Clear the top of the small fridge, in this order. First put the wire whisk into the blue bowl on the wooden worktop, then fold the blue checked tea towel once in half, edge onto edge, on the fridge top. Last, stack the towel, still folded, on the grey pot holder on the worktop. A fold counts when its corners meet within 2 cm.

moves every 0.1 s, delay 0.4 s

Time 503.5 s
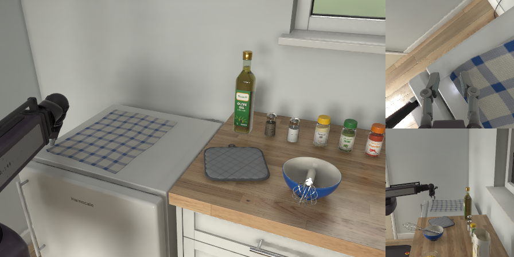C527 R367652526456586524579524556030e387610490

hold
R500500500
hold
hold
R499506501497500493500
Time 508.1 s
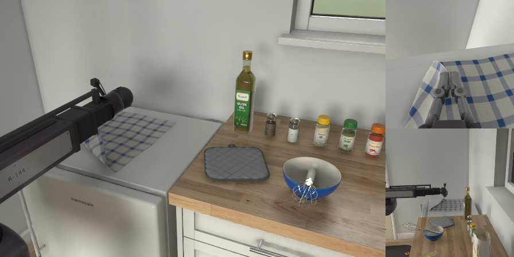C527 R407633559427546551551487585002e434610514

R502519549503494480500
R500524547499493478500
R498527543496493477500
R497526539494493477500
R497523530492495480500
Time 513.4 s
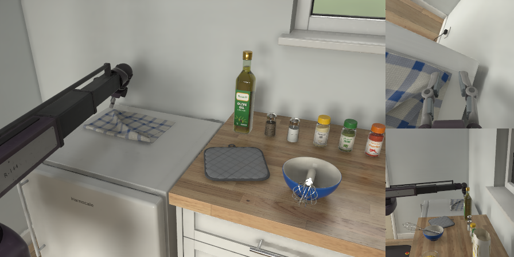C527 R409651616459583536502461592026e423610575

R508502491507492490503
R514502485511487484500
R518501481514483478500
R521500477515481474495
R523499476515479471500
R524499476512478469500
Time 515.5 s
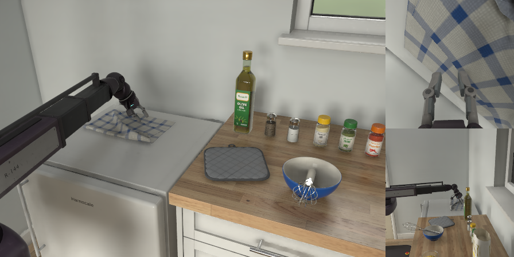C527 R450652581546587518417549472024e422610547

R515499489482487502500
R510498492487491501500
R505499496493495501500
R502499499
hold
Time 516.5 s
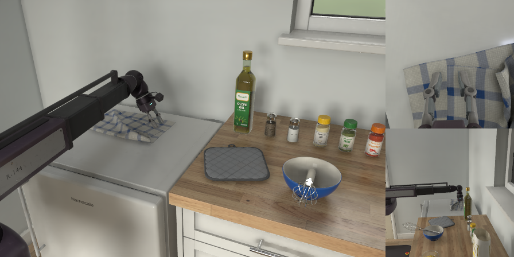C527 R464653570545588485443515419024e434609552

hold
hold
R500499500
R500498500
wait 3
R503505499502502506500
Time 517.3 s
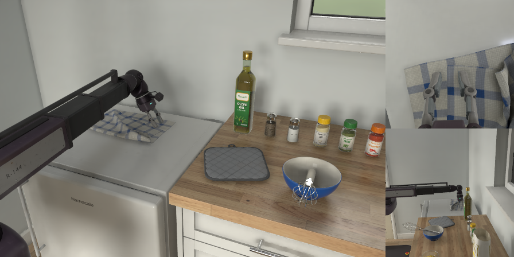C527 R464652570545588485443515419024e434609552

R505510498505503512500
R505512498507502518500
R503511498508501521500
R502507499507500520500
R502504500505500517500
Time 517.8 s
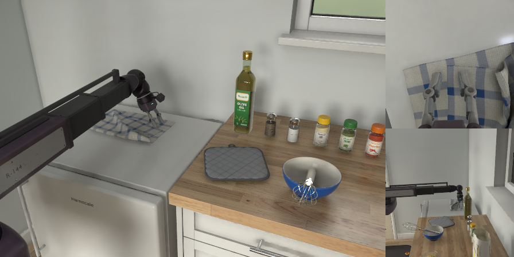C527 R465654569536592487440513421024e439609551

R501502500504500513500
R501501500503500509500
hold
R501500499501500501492
R499500498
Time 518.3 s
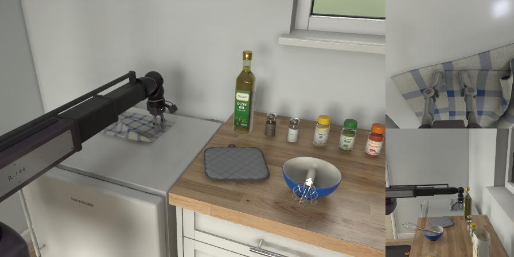C527 R466658569503600499437501422024e453609546

R498500498500500500485
R498500498
R498500497500500500495
R498500496
R497500497
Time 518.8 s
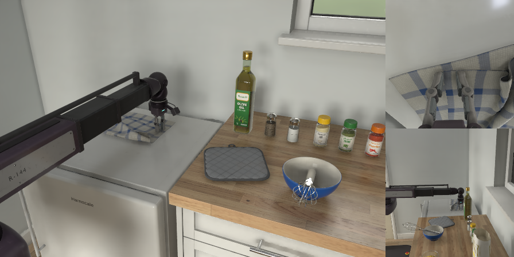C527 R466658568501600500437500422009e455609545

hold
hold
hold
R501500501498500496509
R501499502497500491518
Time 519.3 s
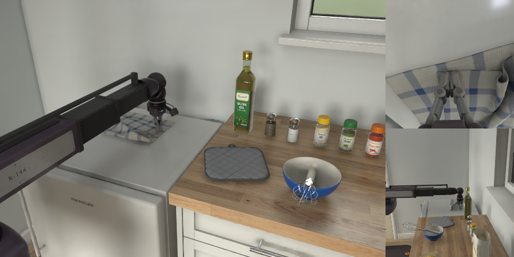C527 R465658567501600500437500422000e454609543

R501498504496500488500
R501497504495500486516
R501496504496500488500
R501496502497500491500
R501498501
hold
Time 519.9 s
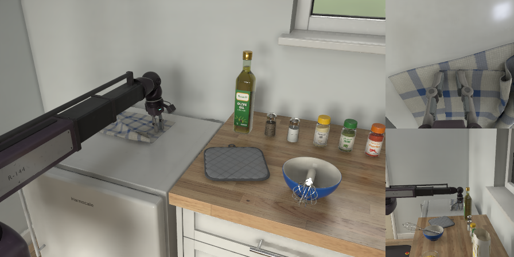C527 R466657568517598494438506422023e447609547

hold
R500500500
hold
hold
R500501500
hold
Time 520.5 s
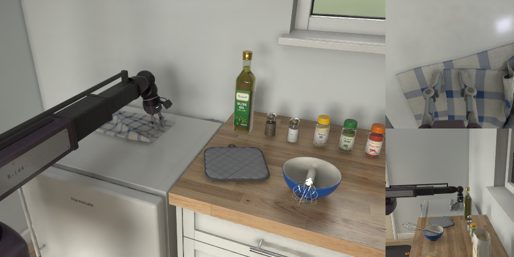C527 R466656569525597491438509422024e444608549

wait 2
R501502500502500505500
R502504500504500511500
R502504500505500513500
R501503499504500513500
R501502499503500510500
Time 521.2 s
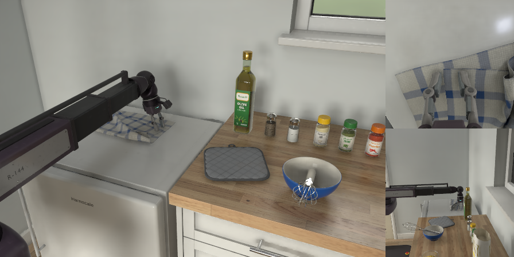C527 R466657569522597493438508422024e446609548

R501501500502500507500
R500500500501500504500
R500500500501500502490
R499500499501500500490
R499500498500500500490
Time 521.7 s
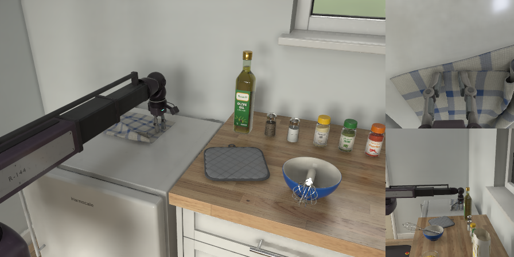C527 R467658569502600499437500422024e455609546

R498500497500500500491
R498500497500500500493
R498500497500500499495
R498500498
hold
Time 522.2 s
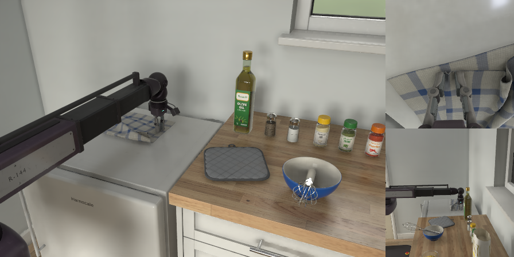C527 R466658568500600500437500422010e455609544

hold
hold
R499500500499500496500
R498499501498500490500
R497497502496500484500
R496494502495500480500
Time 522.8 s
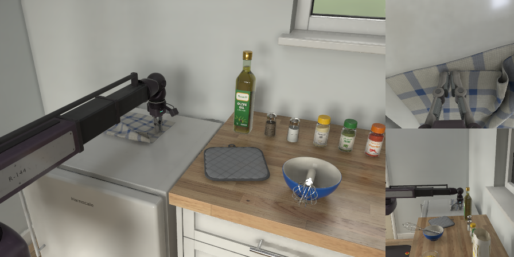C527 R465658567501600499437500422003e454609543

R496490503494500476500
R496484505494499474500
R498480510492496474500
R501478516490493477500
R507482523489491483500
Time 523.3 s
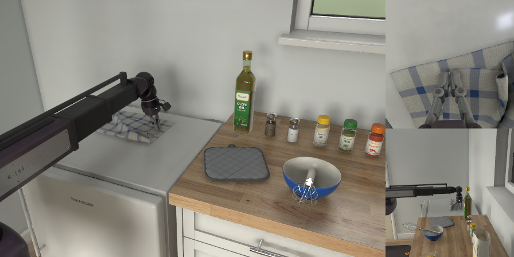C527 R464655568531595492439513422002e440609547

R513488526490490490500
R519497527492490499500
R521505525495492507500
R518513517499495513500
R514516508502498516500
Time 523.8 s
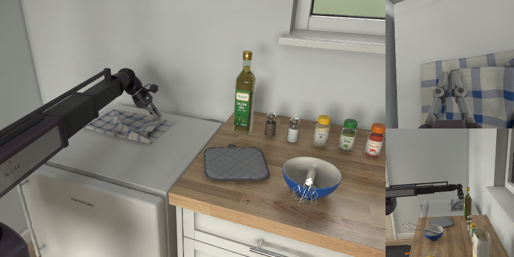C527 R466646577564576485457519412002e428609559

R509513503503499514500
R506509502503500510500
R503504501502500506500
hold
hold
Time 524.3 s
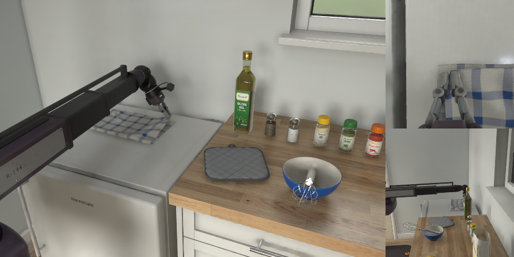C527 R474652585548587488462508408002e443609566

hold
hold
R501503501501500504500
R502506503501500508500
R504507504502500510500
R504507504502500511500
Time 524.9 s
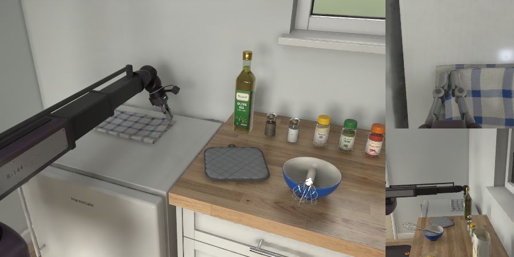C527 R475653585543590490461508408002e445609566

R503505503502500511500
R503504503502500509500
R502503503501500507500
R502502502500500505500
R501501501500500503500
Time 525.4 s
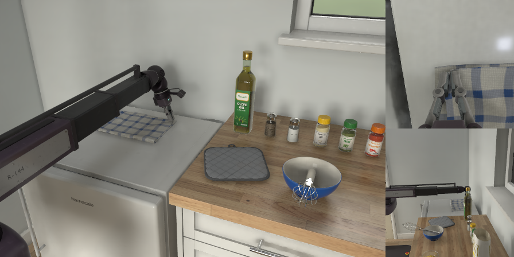C527 R477656587526596493460504408002e454609566

R500500500500500501517
hold
hold
hold
hold
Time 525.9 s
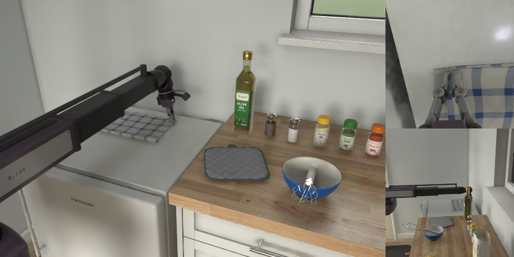C527 R477657588519598494460502408002e458609567

hold
hold
hold
hold
hold
R500499500500500498503
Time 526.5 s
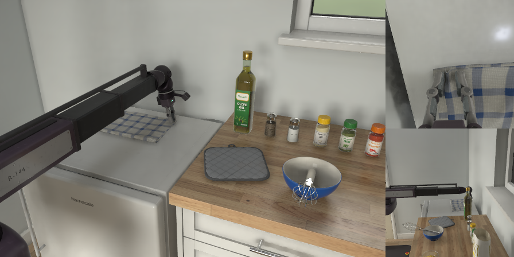C527 R477657588519598494460502408020e458609567

R499496500499500490500
R498491500497502481505
R497489500499510480500
R498490501504519484500
R500494500508526489500
R500497500511530493503
R501498500513532494500
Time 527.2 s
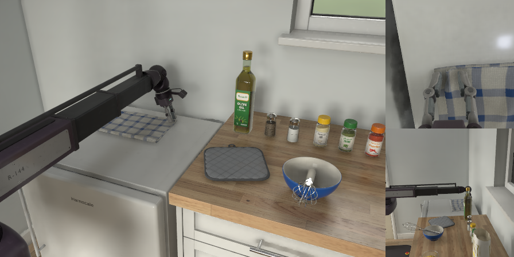C527 R477655588536593491458507409025e449609568

R501499500513532494500
R500499500513532494500
R500499500513532494503
R501499500513532493500
R501499501512531493500
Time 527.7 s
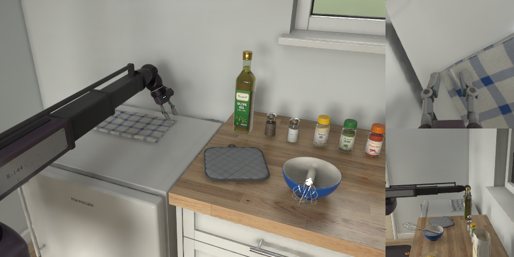C527 R477652588545588485422531445028e446609571

R500499500510525494500
R500499500508518495500
R500499500504510497500
hold
hold
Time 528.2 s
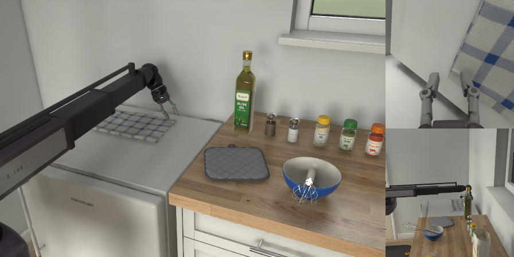C527 R478651588545587479413548509031e446609574

hold
R500501500
R500502500
R500502500
hold
hold
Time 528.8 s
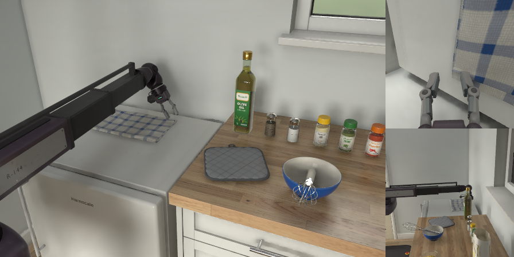C527 R478651588545586478415549518031e446609574

R502507498504500507500
R504512496507500515500
R505514496509500519500
R503512499510500521500
R502509499510500520500
